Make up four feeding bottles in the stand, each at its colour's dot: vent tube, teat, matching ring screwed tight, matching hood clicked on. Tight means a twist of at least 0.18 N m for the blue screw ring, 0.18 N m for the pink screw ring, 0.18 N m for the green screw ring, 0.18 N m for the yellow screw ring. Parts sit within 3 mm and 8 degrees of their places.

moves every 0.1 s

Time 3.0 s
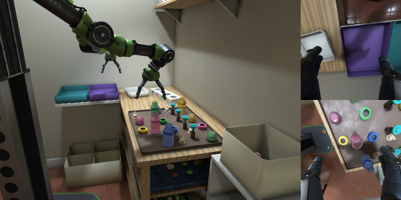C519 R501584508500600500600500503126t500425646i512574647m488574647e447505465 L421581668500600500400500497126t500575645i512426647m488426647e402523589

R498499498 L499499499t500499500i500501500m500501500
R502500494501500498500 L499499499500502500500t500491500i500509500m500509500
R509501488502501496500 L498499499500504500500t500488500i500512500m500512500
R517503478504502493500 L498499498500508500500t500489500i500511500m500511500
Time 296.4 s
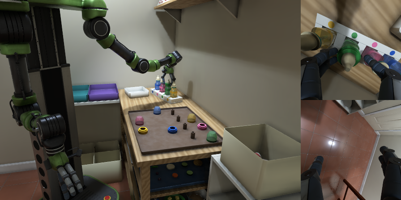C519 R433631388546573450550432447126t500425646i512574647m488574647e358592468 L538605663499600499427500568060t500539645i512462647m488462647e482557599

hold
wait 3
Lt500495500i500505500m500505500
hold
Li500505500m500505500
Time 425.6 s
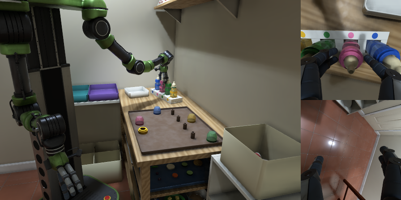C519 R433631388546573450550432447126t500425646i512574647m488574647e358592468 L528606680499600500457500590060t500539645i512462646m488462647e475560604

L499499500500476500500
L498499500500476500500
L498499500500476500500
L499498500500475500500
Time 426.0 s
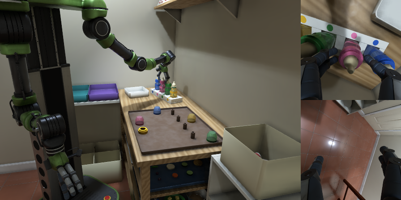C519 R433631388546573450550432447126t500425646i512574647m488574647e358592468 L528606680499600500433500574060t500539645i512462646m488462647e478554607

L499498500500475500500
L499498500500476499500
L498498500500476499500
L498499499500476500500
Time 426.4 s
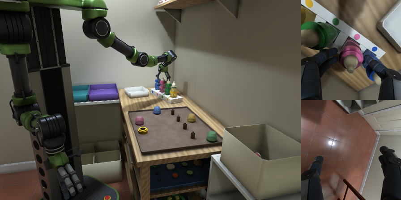C519 R433631388546573450550432447126t500425646i512574647m488574647e358592468 L528606680500600500417500556060t500539645i512462646m488462647e481547611

L498499499500477500500
L499498499500483500500
hold
hold
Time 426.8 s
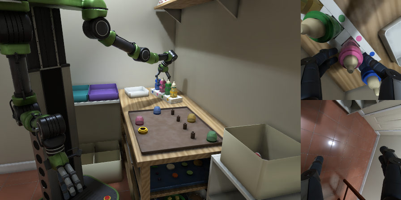C519 R433631388546573450550432447126t500425646i512574647m488574647e358592468 L528606680500600500406500533060t500539645i512462646m488462647e484540614

L498499499
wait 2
Lt500495501i500505500m500505500
hold
L498499499500501500500m500505500
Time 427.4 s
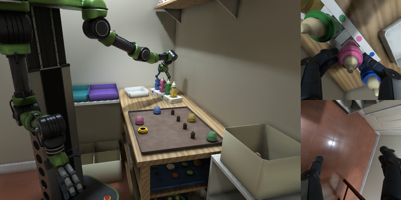C519 R433631388546573450550432447126t500425646i512574647m488574647e358592468 L528606680500600500406500533054t500536646i512465646m488465647e484540614

L498499499500502500500t500495500i500505500m500505500
L498499499500509500500t500495500i500505500m500505500
L499499500500516499500t500495500m500505500
L499499500500522499500t500500499i500505500m500499500
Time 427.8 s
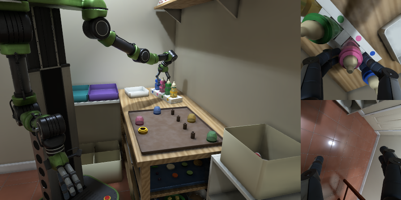C519 R433631388546573450550432447126t500425646i512574647m488574647e358592468 L528606680500600500409500541048t500533646i512469647m488468647e483543613

L498499500500524500500t500496499i500502500m500503499
L498499500500524500500t500492498i500504499m500506499
L498499500500524500500t500488497i500506498m500509498
L498499500500525500500t500489498i500507499
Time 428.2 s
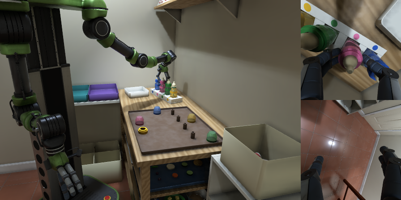C519 R433631388546573450550432447126t500425646i512574647m488574647e358592468 L528606680500600499423501564046t500532645i512469646m488468647e480551609

L498499500500525500500i500507499
L498498500501525500500
L498498500501524499500
L499499500501524499500
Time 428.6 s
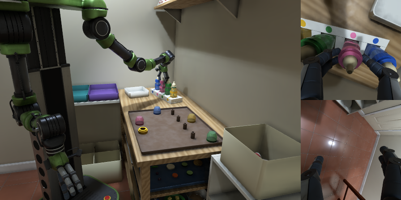C519 R433631388546573450550432447126t500425646i512574647m488574647e358592468 L528606681500600499445500583046t500531645i512469647m488468647e476557606

L499499500500524499500
L499499500500525500500
L499499500500525500500
L499499500500525500500
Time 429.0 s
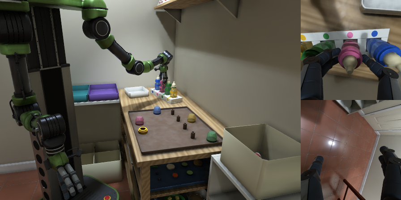C519 R433631388546573450550432447126t500425646i512574647m488574647e358592468 L528606681500600499470501595046t500531645i512469647m488468647e473562604

L499499500501525499500
L499499500501525499500
L498499500500524499500
L498499500500524500500
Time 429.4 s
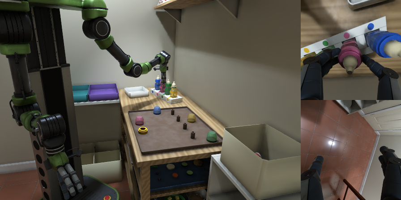C519 R433631388546573450550432447126t500425646i512574647m488574647e358592468 L528606681500600500499500600046t500531645i512469647m488468647e470566602

L499499500500524500500
L499498500500525499500
L499498500500525499500
L499498500500525499500
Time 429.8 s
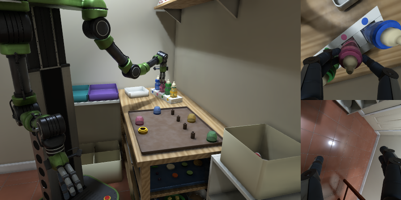C519 R433631388546573450550432447126t500425646i512574647m488574647e358592468 L528606681500600499527501596046t500531645i512469647m488468647e467568602

L499499500500523499500
L499499500501516499500
hold
L499499500500503500500
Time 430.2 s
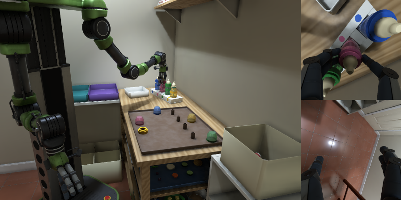C519 R433631388546573450550432447126t500425646i512574647m488574647e358592468 L528606681500600500546500589046t500531645i512469647m488468647e465569601

hold
hold
hold
L499498499t500495499i500504499m500505499
L499498499500499500500t500501500i500501500m500501500
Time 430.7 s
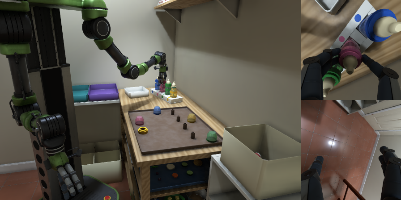C519 R433631388546573450550432447126t500425646i512574647m488574647e358592468 L528606681500600499547501588046t500532645i512469647m488468647e465568602

L499498499500492500500t500502500i500498500m500498500
L498498499500484500500t500503500i500497500m500497500
L498498499500478500500t500503500i500496500m500496500
L498498499501476500500t500506500i500494500m500494500
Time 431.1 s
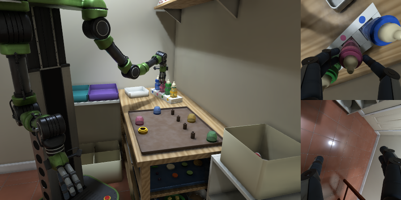C519 R433631388546573450550432447126t500425646i512574647m488574647e358592468 L528606681500600499530501595053t500535645i512466647m488465647e466568602

L499498499501476500500m500496500
L499498499500476500500i500496500
L499499499500475500500
L499499500500475500500
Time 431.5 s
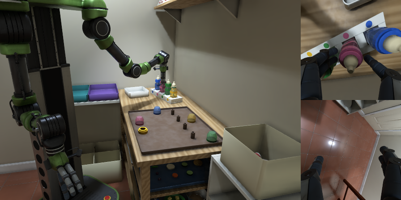C519 R433631388546573450550432447126t500425646i512574647m488574647e358592468 L528606681500600499502501600061t500540645i512462647m488462647e469566602

L498499500500475500500
L498498500500476500500
L498497499500476500500
L499498499500476500500
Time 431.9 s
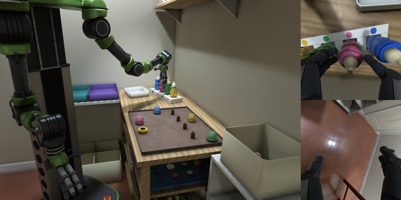C519 R433631388546573450550432447126t500425646i512574647m488574647e358592468 L528606681501600499474501597061t500540645i512462647m488461647e472563603

L499498499500475500500
L499498500500475501500
L499498500500475501500
L499497500500476500500
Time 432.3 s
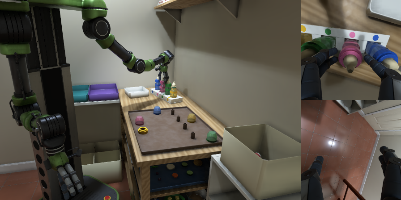C519 R433631388546573450550432447126t500425646i512574647m488574647e358592468 L528605681500600500448501585061t500540645i512462647m488461647e475559605

L499498499500476500500
L498499499500476500500
L498499499500475500500
L498499500500475500500
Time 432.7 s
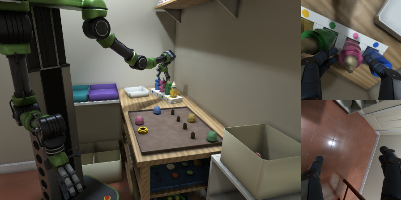C519 R433631388546573450550432447126t500425646i512574647m488574647e358592468 L528605680501600500426501567061t500540645i512462647m488461647e479553608

L498498500500475500500
L498498500500476500500
L498498500500476500500
L499498500500477500500
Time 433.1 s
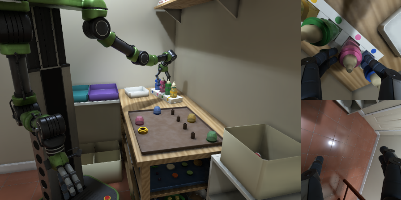C519 R433631388546573450550432447126t500425646i512574647m488574647e358592468 L528605680501600500410501544061t500540645i512462647m488461647e482546611

L499498499500483500500
L498499499
L498499499
hold
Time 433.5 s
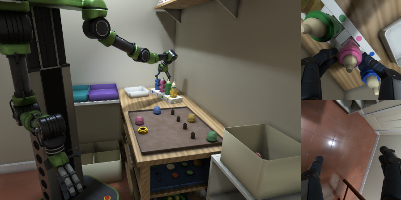C519 R433631388546573450550432447126t500425646i512574647m488574647e358592468 L528605680501600500406500533061t500540645i512462647m488461647e483541614

hold
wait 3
L499499498
hold
hold
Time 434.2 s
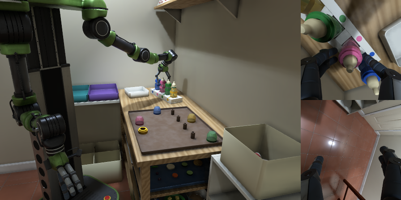C519 R433631388546573450550432447126t500425646i512574647m488574647e358592468 L528605680501600500406500533061t500540645i512462647m488461647e483541613

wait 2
Lt500495500i500505500m500505500
hold
Lt500495500i500505500m500505500
L498498500500502500500t500495500i500505500m500505500
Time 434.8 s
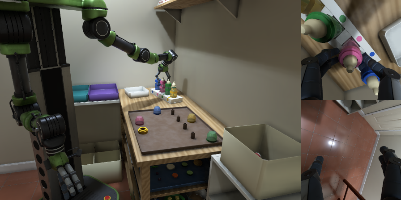C519 R433631388546573450550432447126t500425646i512574647m488574647e358592468 L528605680501600500406500533052t500535645i512466647m488466647e483541613

L498498499500509500500t500495500i500505500m500505500
L498499499500516500500t500495500i500505500m500505500
L498499499500521500500t500501500i500505500m500500499
L498499500500524500500t500498500i500501500m500502500
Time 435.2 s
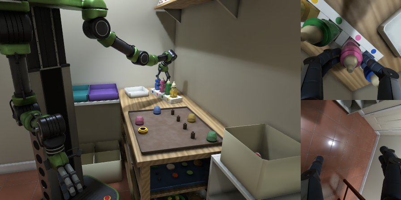C519 R433631388546573450550432447126t500425646i512574647m488574647e358592468 L528605680500600500413500549048t500534646i512470647m488467647e482546611

L498499500500525500500t500493499i500503499m500505499
L498500500500525500500t500489498i500506499m500508499
L498500500500524500500t500489497i500507498
L499500499500524500500t500489497i500508498m500509498
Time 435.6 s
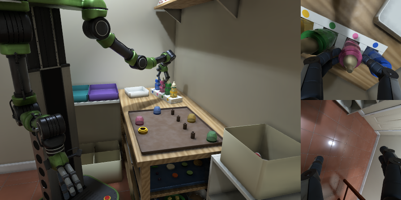C519 R433631388546573450550432447126t500425646i512574647m488574647e358592468 L528605680500600499430501572046t500532645i512470647m488468647e479553608

L499500500500524500500t500490498
L499499500500525500500
L499499500500525499500
L498499500501525499500
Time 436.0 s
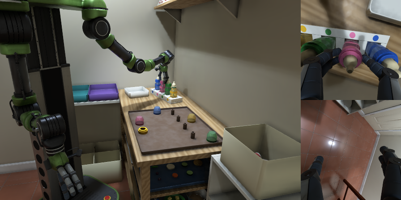C519 R433631388546573450550432447126t500425646i512574647m488574647e358592468 L528605680500600499454501589045t500532645i512470646m488468646e476558605

L498499500501524499500
L499500499500524500500
L499500499500524500500
L499500499500525500500
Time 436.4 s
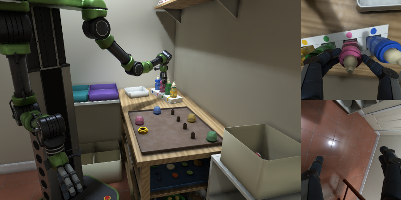C519 R433631388546573450550432447126t500425646i512574647m488574647e358592468 L528605680500600499480500598045t500532645i512470646m488468646e472563603

L499500500500525499500
L499500500500525499500
L499499500500524499500
L499499500500524500500
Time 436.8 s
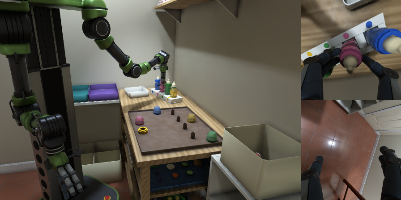C519 R433631388546573450550432447126t500425646i512574647m488574647e358592468 L528605681500600500509500600045t500532645i512470646m488468646e469566602

L499499500500524500500
L499499500500525500500
L499499500500525499500
L499499500500523499500
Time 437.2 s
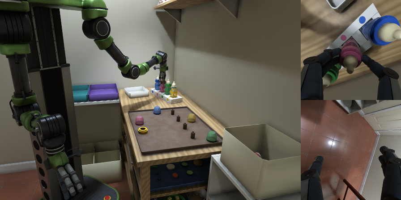C519 R433631388546573450550432447126t500425646i512574647m488574647e358592468 L528605681500600500537500593045t500532645i512470646m488468646e466568601

L499499500500516499500
hold
hold
L499499500500501500500
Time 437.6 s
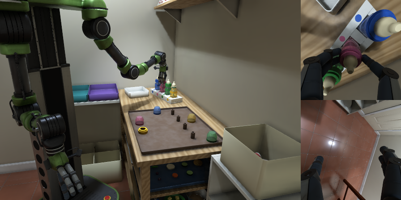C519 R433631388546573450550432447126t500425646i512574647m488574647e358592468 L528605681500600500546500589045t500532645i512470646m488468646e465569602

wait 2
Lt500495499i500504499m500504499
L499499500500498500500t500500499i500501500m500501500
L499499500500492500500t500502500i500498500m500499500
L499499499500484500500t500503500i500497500m500497500
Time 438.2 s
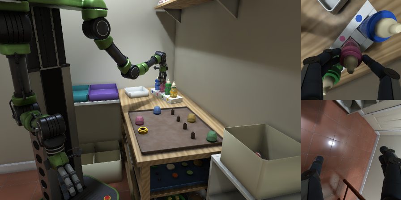C519 R433631388546573450550432447126t500425646i512574647m488574647e358592468 L528605681500600499542501591049t500534645i512469646m488467646e465568602

L499499499500479500500t500503500i500496500m500496500
L499499499500476500500t500506500i500493500m500494500
L499499499500476500500t500505500m500496500
L498499499500475500500
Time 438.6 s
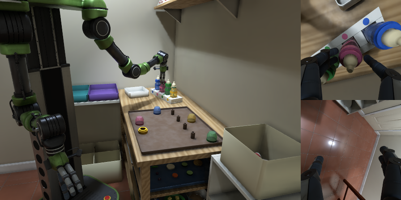C519 R433631388546573450550432447126t500425646i512574647m488574647e358592468 L528606681500600499516501599059t500539645i512463646m488462646e468567601

L498499499500475500500
L499498500501475500500
L499499500500476500500
L499498500500476500500
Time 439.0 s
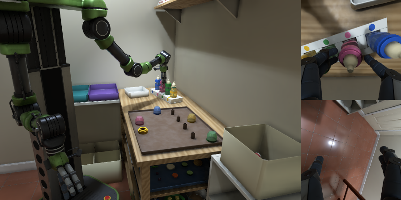C519 R433631388546573450550432447126t500425646i512574647m488574647e358592468 L528606680501600499488501599061t500540645i512462646m488462646e470565602

L498498500500476500500
L498499499500475501500
L498498499500475501500
L499498499500476500500
